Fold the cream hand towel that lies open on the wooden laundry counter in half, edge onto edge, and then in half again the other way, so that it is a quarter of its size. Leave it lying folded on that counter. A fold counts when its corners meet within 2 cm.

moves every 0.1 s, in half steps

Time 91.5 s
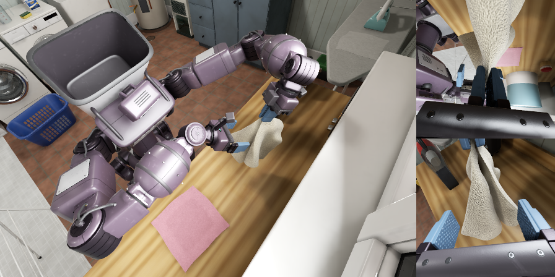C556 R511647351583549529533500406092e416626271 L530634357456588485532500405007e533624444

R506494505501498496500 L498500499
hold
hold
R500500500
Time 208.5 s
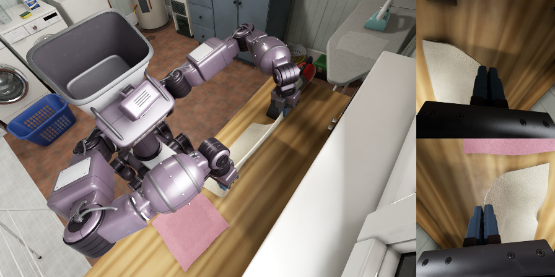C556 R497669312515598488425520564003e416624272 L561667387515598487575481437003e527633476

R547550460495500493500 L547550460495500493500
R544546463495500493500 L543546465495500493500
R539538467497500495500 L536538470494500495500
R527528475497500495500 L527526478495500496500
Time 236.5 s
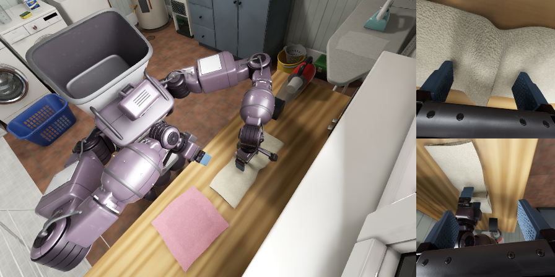C556 R473660341541590515428522566092e401623265 L520698353501600500434500425094e539646438

hold
hold
hold
L501508498
L501520496500502503500
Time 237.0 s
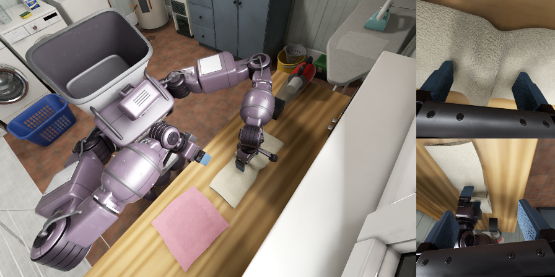C556 R472660341541590515428522566092e401623265 L520699353501600500434500425094e539647438

L501524496
L500518500
L500512500
L500512500
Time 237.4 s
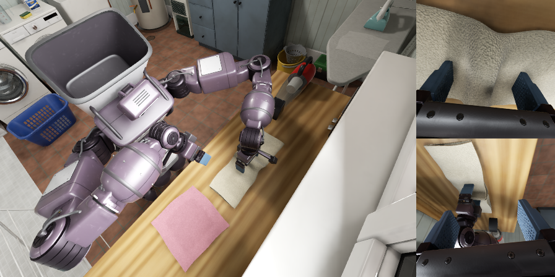C556 R472660341541590515428522566092e400623265 L520702352500600500433500426094e539648437

L500508500500500500490
L499508502499500502490
L499508502499500502490
L498508503
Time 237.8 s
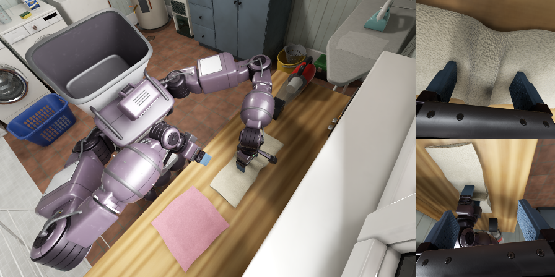C556 R472660341541590515428522566092e401623265 L520702353500600500433500426084e539648437

L496506502500500500490
L498506503500500503490
L498508503500500503490
L498506503500500500490
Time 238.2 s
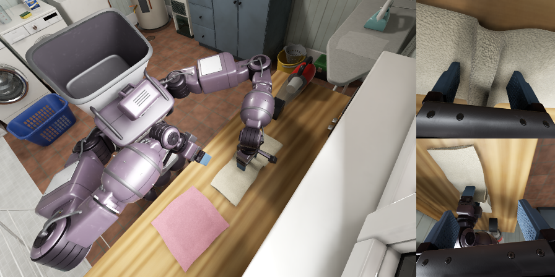C556 R472660341541590515428522566092e401623265 L519702353500600500433500426074e539648437

L496506502500500500490
L496508502499498502490
L498508503500498503490
L498508503502500501490
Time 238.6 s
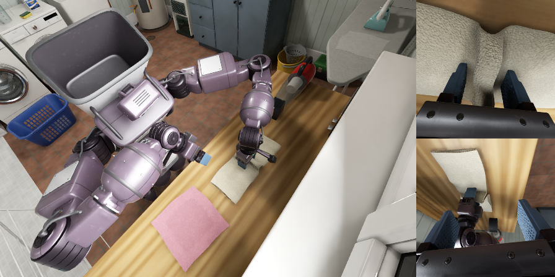C556 R472660341541590515428522566092e401623265 L519702353500600500434500425051e539648438

L498508503500500500490
L498506503500500500490
L498508503502500501490
L496508502500500503490
